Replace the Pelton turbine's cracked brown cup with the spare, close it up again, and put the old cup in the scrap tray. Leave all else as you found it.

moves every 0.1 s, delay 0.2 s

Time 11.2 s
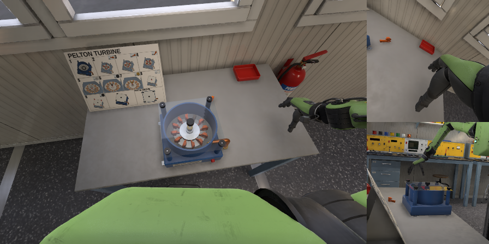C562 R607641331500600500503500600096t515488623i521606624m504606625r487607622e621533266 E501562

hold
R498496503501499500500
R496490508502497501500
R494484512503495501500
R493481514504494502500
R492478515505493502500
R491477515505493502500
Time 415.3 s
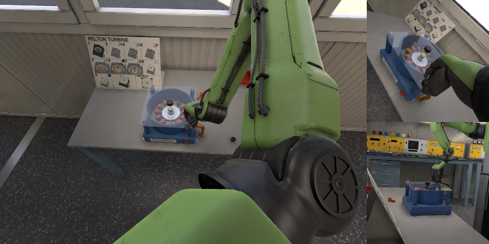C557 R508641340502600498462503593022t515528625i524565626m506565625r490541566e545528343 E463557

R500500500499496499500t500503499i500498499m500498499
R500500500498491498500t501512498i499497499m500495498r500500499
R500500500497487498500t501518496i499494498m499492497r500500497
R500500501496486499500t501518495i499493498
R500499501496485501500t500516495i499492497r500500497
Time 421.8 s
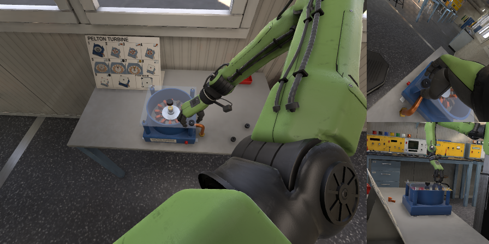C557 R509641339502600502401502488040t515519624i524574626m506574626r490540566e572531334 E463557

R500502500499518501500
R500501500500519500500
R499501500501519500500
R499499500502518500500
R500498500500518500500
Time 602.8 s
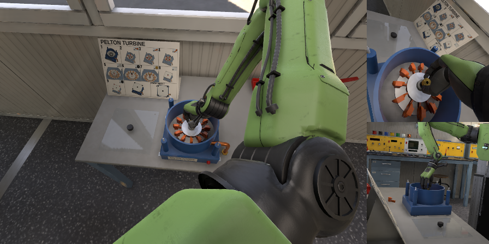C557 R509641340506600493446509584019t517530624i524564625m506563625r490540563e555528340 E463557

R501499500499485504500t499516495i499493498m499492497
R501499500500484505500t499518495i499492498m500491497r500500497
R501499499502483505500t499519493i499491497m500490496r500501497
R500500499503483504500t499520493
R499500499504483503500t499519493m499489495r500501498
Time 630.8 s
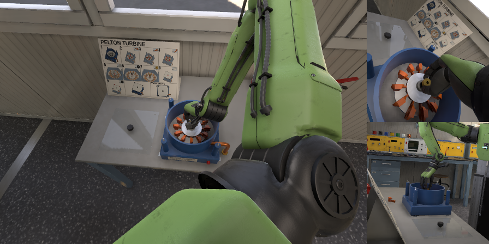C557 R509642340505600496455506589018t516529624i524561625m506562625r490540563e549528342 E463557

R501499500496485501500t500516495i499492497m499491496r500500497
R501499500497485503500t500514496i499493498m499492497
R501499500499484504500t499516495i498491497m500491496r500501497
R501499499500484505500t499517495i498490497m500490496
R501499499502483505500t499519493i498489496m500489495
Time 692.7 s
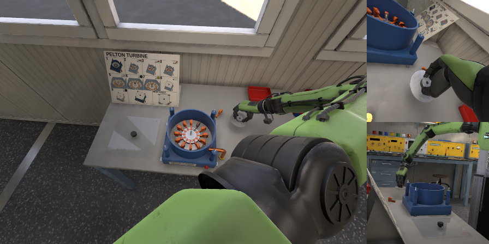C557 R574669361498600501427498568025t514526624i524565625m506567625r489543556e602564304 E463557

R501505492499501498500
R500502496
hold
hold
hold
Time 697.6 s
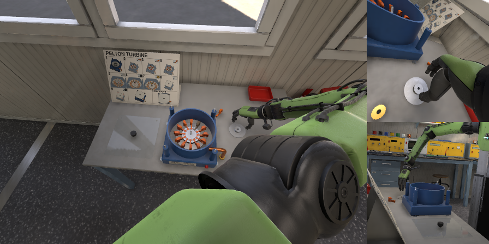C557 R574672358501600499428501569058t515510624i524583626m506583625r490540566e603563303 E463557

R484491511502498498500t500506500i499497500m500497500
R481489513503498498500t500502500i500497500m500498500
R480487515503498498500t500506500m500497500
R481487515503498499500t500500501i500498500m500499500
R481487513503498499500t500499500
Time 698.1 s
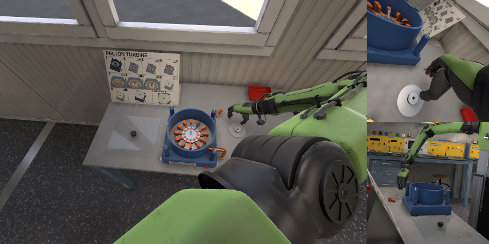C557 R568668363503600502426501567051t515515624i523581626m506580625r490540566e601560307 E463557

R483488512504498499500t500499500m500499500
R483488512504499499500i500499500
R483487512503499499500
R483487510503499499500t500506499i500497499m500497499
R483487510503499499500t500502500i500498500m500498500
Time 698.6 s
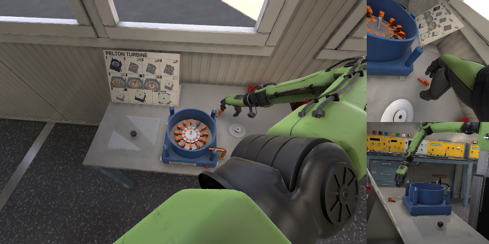C557 R557661371506599509424498564049t515515624i523579626m506579625r490540566e597555314 E463557

R483488509503499499500t500506499i500496499m500497499
R484488509503498499500t500500501i500499500m500499500
R484488507503499500500t500506500i500497500m500497500
R485489506503499500500t500499501i500499501m500499501
R486490504503499500500t500506499i500497500m500497500
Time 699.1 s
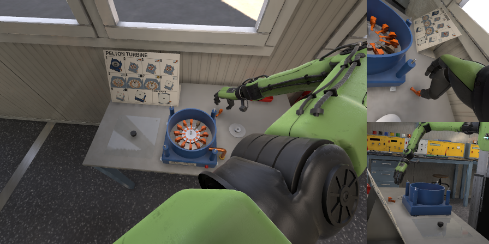C557 R549654376507599514422497562041t515519624i523575625m506575625r490540566e594551318 E463557

R487490504t500499500i500499500m500499500
R487490504502499500500
R487490503502499499500t500498500
R488491502502499499500
R488491502502499500500
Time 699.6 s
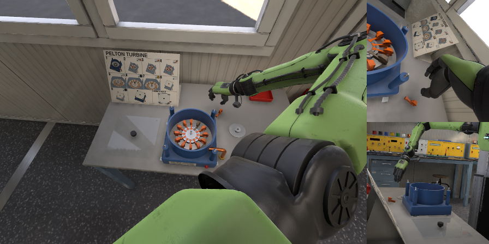C557 R542649379507598519421494561037t515521624i523573625m506573625r490540566e591547321 E463557

R488492501502499500500t500506499i500497499m500497499
R487492500t500502500i500498500m500498500
R487492500502500500500t500505500i500497500m500498500
R486491499t500499501m501499501
R485492496501499500500t500504500i500498500m500498500
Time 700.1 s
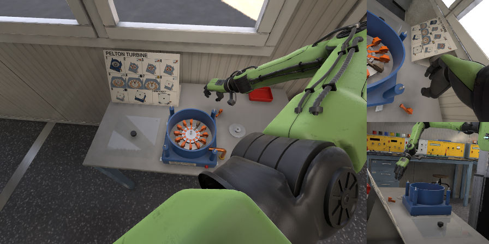C557 R535645380508597522420493560032t515524624i523571625m506571625r490540566e589545323 E463557

R484492493t500499500m500498500
R484494491
R484495488500499500500t500499500i500501500m501500500
R485497485499499500500t500506499i500498499m500498499
R487499483498500500500t500502500i500498500m500498500
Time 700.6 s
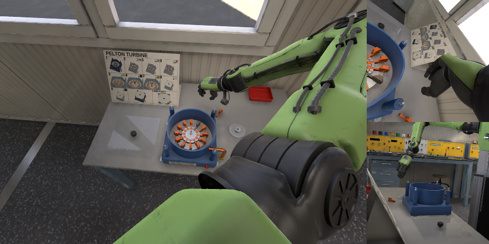C557 R527641377508597523420492559029t515525624i523569625m506569625r490540566e586541325 E463557

R488501481497500500500t500504499i500498500m500498500
R489502481497500500500t500499501m500498501
R491503480496500500500t500502500m500499500
R493505479496500500500t501509498i500497499m500496498r500500498
R495506479495499501500t500502499i501500500m500498499r501500500
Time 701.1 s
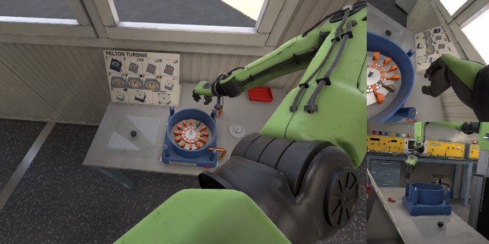C557 R521641367508598519419495559024t515528624i523567625m506566625r490540566e583539327 E463557

R496506480495500501500t500506498i500497499m500496499r500500499
R497504483496500500500t499495501i500502501m500502501r500500502
R498503486497500500500t500502500i500499500m500499500r500500499
R499503490497500500500t500497502i500500501m500500501r500500501
R499502493t500501500i500499500m500499500
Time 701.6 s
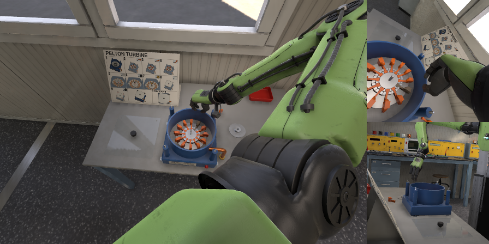C557 R518643357507599512419499559018t515533623i524566625m506564624r490540565e583539328 E463557

Rt501509498i499495499m500495499r500500499
Rt500501500i500499500m500499500r500500501
Rt500507498i500497499m500497499r500500499
Rt499493502i501501501m500503501r500500501
R500501500
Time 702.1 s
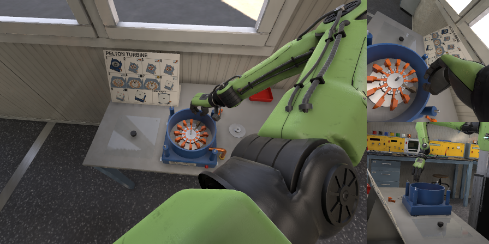C557 R518644354507599509419500559011t516536623i523563625m506561624r490540565e583539328 E463557

R500505500i500501501e499505501
R500513500e499512501
R499521500e499519501
R499526500e499523501
R499527500e499523501
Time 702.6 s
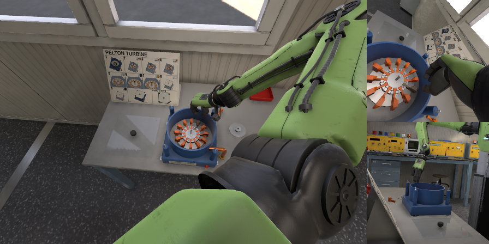C557 R518644354507599509419500559018t515531624i524563626m506563625r490540566e583541328 E463557

R499526500e499522500
R498520500e500522500
R498511500
hold
hold
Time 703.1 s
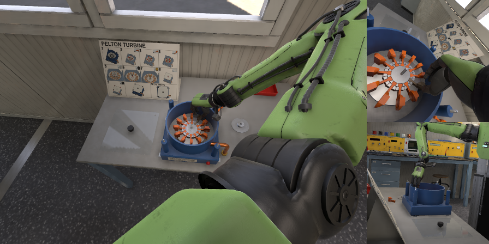C557 R518644354507599509419500559018t515531625i524563626m506563625r490540566e583539328 E463557

hold
hold
R501501500t500501500i500498500m500499500
R501502499t500505499
Rt501510498i499495499m500497499r500500498
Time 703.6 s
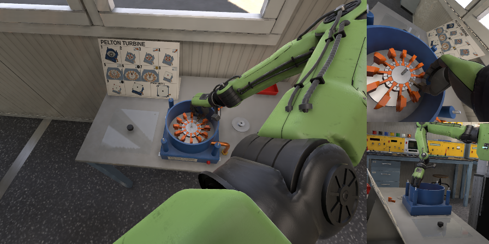C557 R518644354507599510419500559018t515531625i524563626m506563625r490540566e583539328 E463557

Rt501500500i500499500m500499500r500500501
Rt500497501r500500501
hold
R500500500
Ri500501500
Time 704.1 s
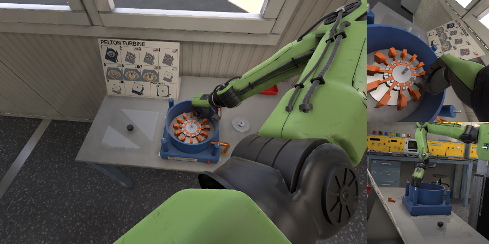C557 R518644354507599509419500559013t515533624i523561625m506562625r490540566e583540328 E463557

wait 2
R500502500
R500507500e499506500
R500511500e499510501
R500510500
hold
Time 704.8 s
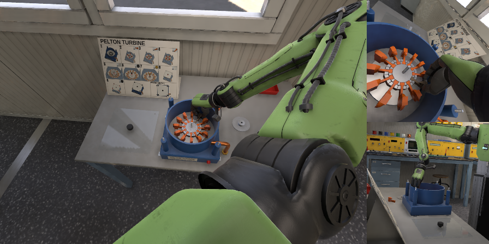C557 R519645354507599509419500559014t515532625i524562625m506562625r490540566e583540328 E463557

hold
hold
hold
hold
Rt500506500i500495500m500496501
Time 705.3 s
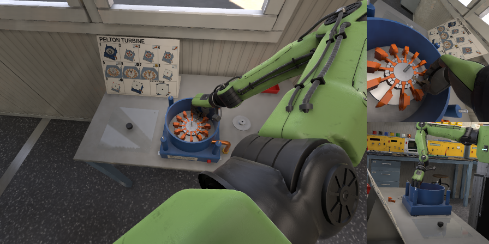C557 R519645354507599510419500559014t515532625i524562625m506562625r490540566e583540328 E463557

hold
Rt500506500i500494500m500495500
Rt500504499i500498499m500498499
Rt501511496i499495498m500495497r500500498
Rt502517493i498492497m499493496r500500497
Rt502519493i498491497m499492496
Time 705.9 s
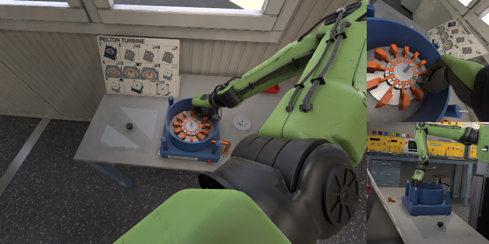C557 R518645354507599510419500559008t515535625i524559626m507559626r490540566e583540327 E463557

Ri498490496m499491496r500500497
Rr500500497
hold
Rr500500497
R499498500
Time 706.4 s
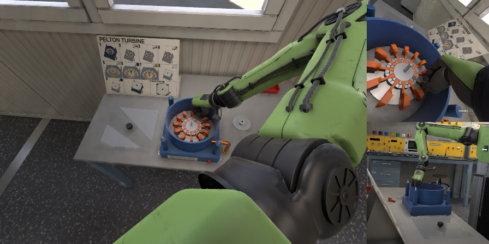C557 R519645354507599509419500559007t515537624i524558625m506558625r490540561e583540327 E463557

R499494500r500501497e499493501
R500489500e499488501
R500488500e500488500
R500493499r500501498
hold
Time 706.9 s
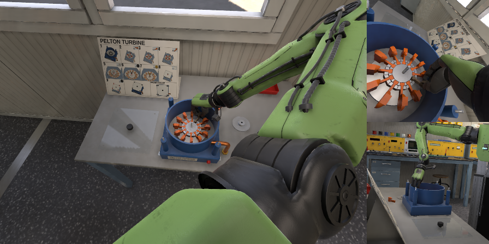C557 R518644354507599509419500559007t515537624i524558625m506558625r490541558e583540328 E463557

R500500500
hold
hold
hold
R500495500e499495501
R500487500e499487501
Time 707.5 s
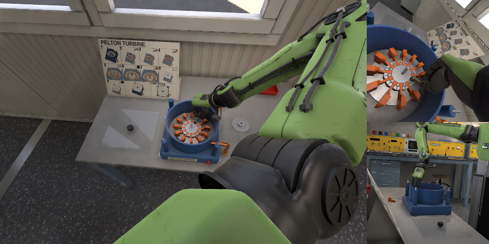C557 R518644354507599510419500559007t515537624i524558625m506558625r490542556e583540328 E463557

R500479500e500480500
R500474499e500477500
R500471499e500476500
R501472500e500477500
R502475500e500477500
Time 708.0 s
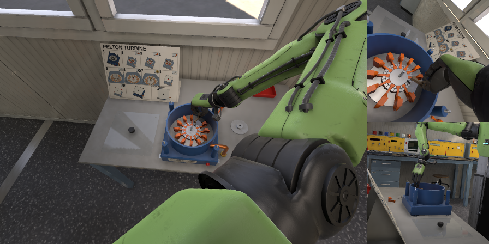C557 R518644354507599510419500559007t515537624i524558625m506558625r490542556e583538328 E463557

R502480500e500478500
R502488499
hold
hold
hold
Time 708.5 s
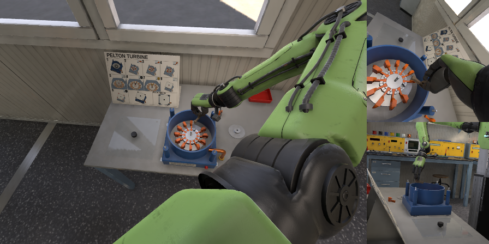C557 R519645354507599510419500559007t515537624i524558625m506558625r490542556e584540328 E463557

hold
R499498502
R498497504501500501500
R498495508501500502500
R498495510501500502500
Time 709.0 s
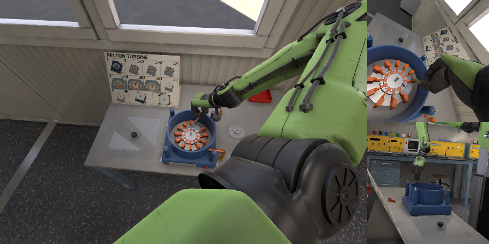C557 R518644355507599510419500559007t515537624i524558625m506558625r490542556e583540328 E463557

R499494514502501502500
R499493517502501503500
R501493518502501503500
R503494519502501503500
R506496519502501502500
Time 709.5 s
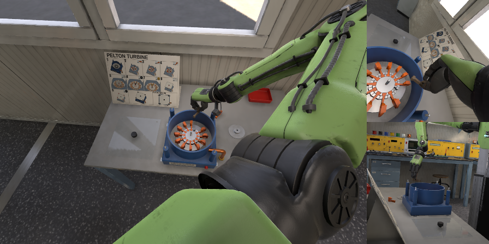C557 R518641362502599512420495560007t515537624i524558625m506558625r490542556e584539327 E463557

R508497518502502502500
R509499517
R510500515501502501500
R511501514
R512502512
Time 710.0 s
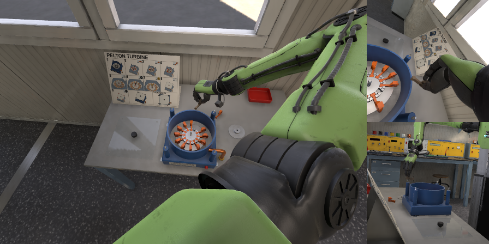C557 R521640371500599515422490562007t515537624i524558625m506558625r490542556e586541325 E463557

R512503511500501500500
R512503510500502500500
R512504509500502499500
R513504508500502499500
R513505507
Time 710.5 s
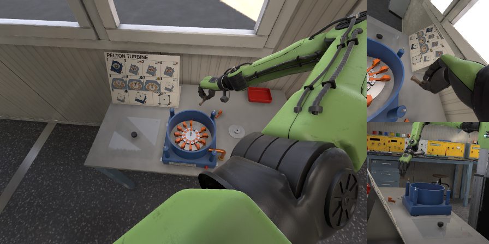C557 R527641377499599515423490563007t515537624i524558625m506558625r490542556e588542324 E463557

R514505507500501500500
R514505507500501499500
R514505507499502499500
R514505506
R515505505500501499500
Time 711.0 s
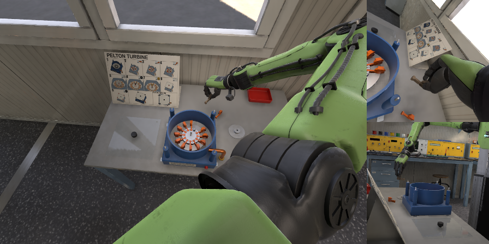C557 R535643381501599515425491565007t515537624i524558625m506558625r490542556e589544323 E463557

R516505505500501499500
R517504505499501499500
R517504505499502499500
R516505504499502498500
R517505504
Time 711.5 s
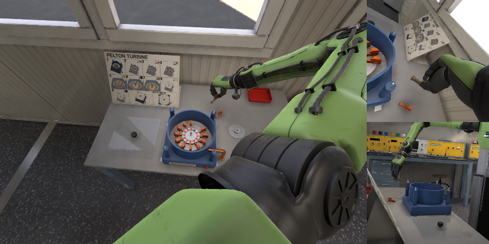C557 R544646384503599513426493567007t515537624i524558625m506558625r490542556e590546322 E463557

R518505504499501498500
R519505503
R519505503499501499500
R521505503499502499500
R522505502499502498500
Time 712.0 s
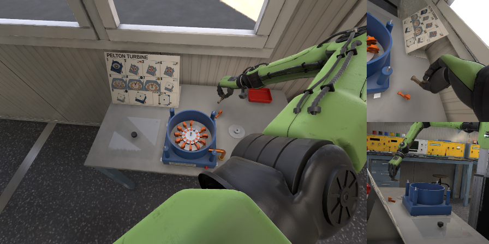C557 R553649386505599512428496569007t515537624i524558625m506558625r490542556e591548321 E463557

R522505501
R522505501499501499500
R522504501499501499500
R522503501499501499500
R519503500499501499500
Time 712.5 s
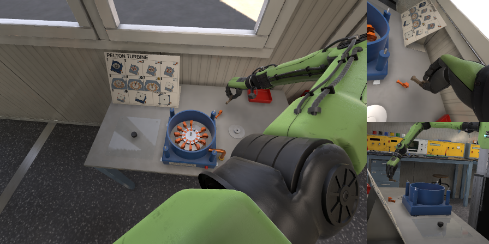C557 R565652387508599510429498571007t515537624i524558625m506558625r490542556e593550319 E463557

R515502499
R511501499
R508500500
hold
hold
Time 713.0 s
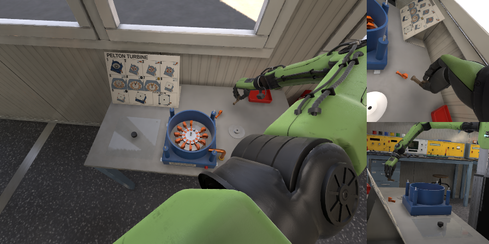C557 R574653387509599509430500571007t515537624i524558625m506558625r490542556e594552317 E463557

hold
R500501500
R500506500e499506501
R500513500e499513501
R500520500e500519500
R500526500e501523499
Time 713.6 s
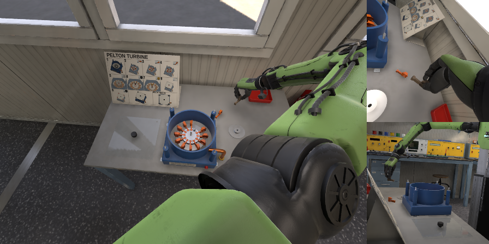C557 R574653387509599509430500571007t515537624i524558625m506558625r490542556e594553317 E463557

R500529500e501525498
R499527501e501524499
R499526502e500523500
R499524502e499522501
R500524502e499522501
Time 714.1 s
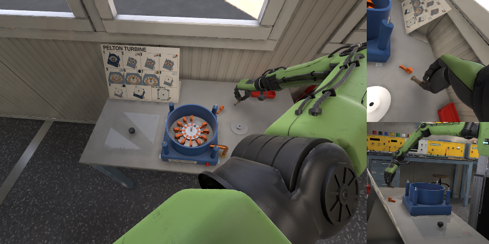C557 R574654386509599509430500572007t515537624i524558625m506558625r490542556e595554317 E463557

R500526502e500523500
R500525502e500522500
R499525502e500522500
R499524502e499522501
R500521502e498521502
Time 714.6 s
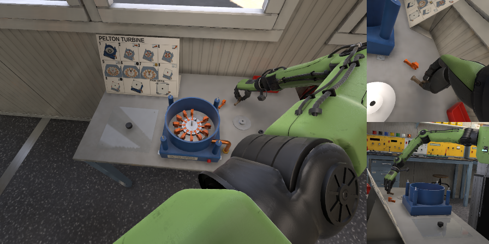C557 R574654386509599509430500572007t515537624i524558625m506558625r490542556e595553317 E463557

R500514502e498515503
hold
R500502499499500500500
hold
hold
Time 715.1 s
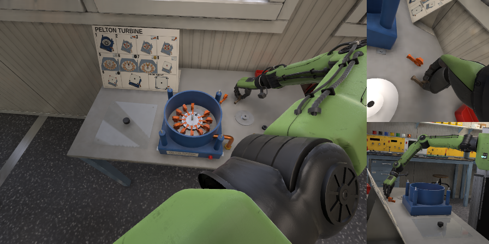C557 R574652387509599509430500571006t515536624i524558625m506558625r490542556e594551318 E463557

hold
Rt501509497i499495498m500496498
Rt500499500i500499500m500499500
Rt500498500i500501500m500501500
Rt500498500i500503500m500503500
Rt500497500i500504500m500504500
Rt500492500i500508500m500508500r500499502
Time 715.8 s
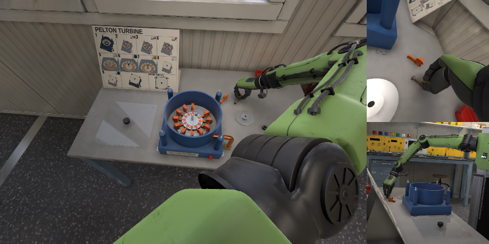C557 R574653387509599508430500571010t514534625i524558625m506559625r490542556e594551318 E463557

Rt500492500i500507500m500508500r500499505
Rr500499506
Ri500503500r500499506
Rt501499500r500499505
hold
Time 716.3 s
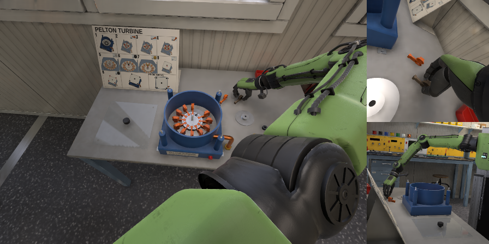C557 R574653387509599508430500571027t514526625i524567625m506568625r490541561e594551318 E463557

Rr500500502
hold
hold
R500498500
R500492500e501492499
R500484500e501485499
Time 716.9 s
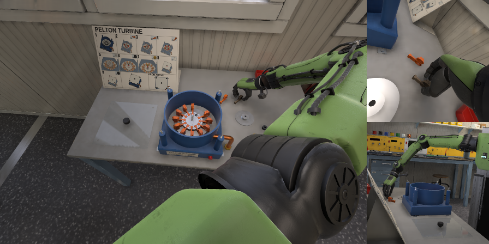C557 R574653387509599508430500571028t515525625i524569625m506569625r490540566e594551318 E463557

R500481499e501482499
R500486499e501486499
R500494499
hold
hold
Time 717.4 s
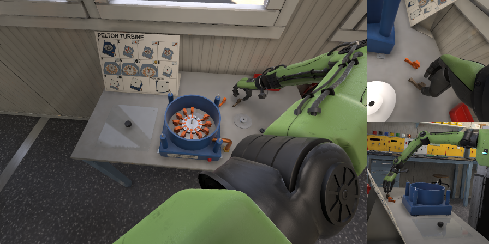C557 R574653387509599508430500571028t515525625i524569625m506569625r490540566e594552318 E463557

hold
hold
R497499500
R494499500
R491499500
R488498501
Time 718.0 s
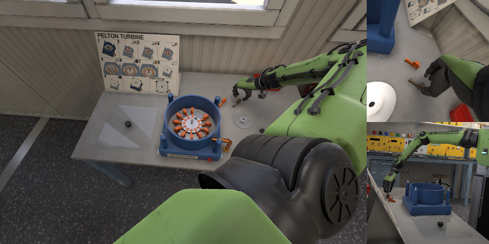C557 R573653387509599508430500571028t515525625i524569625m506569625r490540566e594551318 E463557

R484496502500501500500
R482495503
R480495502
R479495501
R481495501
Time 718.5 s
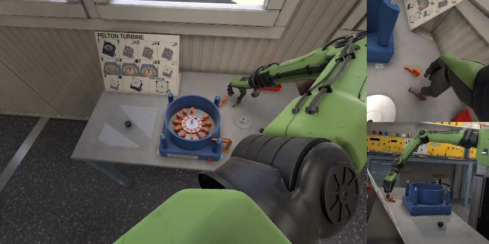C557 R565651388509599508431501572028t515525625i524569625m506569625r490540566e591548321 E463557

R483494501500501500500
R485495501
R487496501
R491498501
R495498501
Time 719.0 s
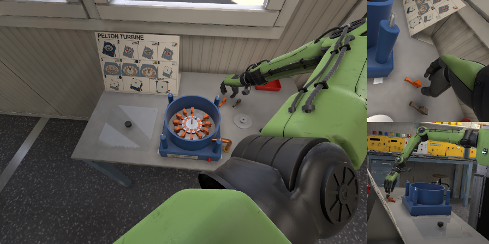C557 R557649388509599508431501573028t515525625i524569625m506569625r490540566e588545324 E463557

hold
R499499500
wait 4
R500502500
R500509500e501510499
R500517500e501518499
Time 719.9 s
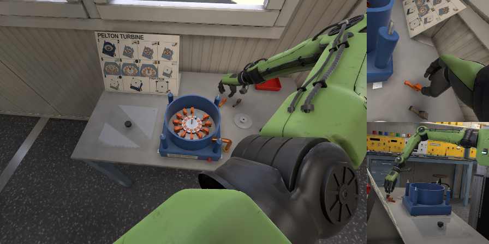C557 R555648389509599508431501573028t515525625i524569625m506569625r490540566e587544325 E463557

R500523500e501522499
R500523500e501523499
R499519500e501520500
R499510501
hold
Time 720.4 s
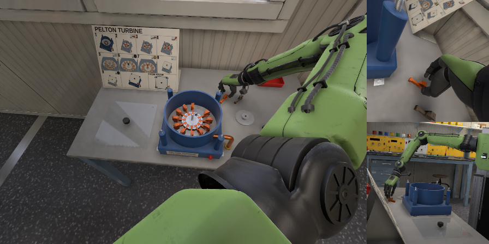C557 R555648388509599508431501573028t515525625i524569625m506569625r490540566e587545324 E463557

hold
hold
hold
Rt500503500i500499500m500499500
R500500499t500506500i500496500m500495500
hold
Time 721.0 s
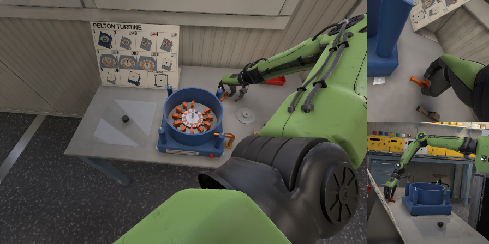C557 R555648389509599508431501573028t515526625i524568625m506568625r490540566e587544325 E463557

Rt500505500i500496500m500495500
Rt500505500i500496500m500495500
Rt500505500i500496500m500495500
Rt500505500i500496500m500495500
Rt500505500i500495500m500495500
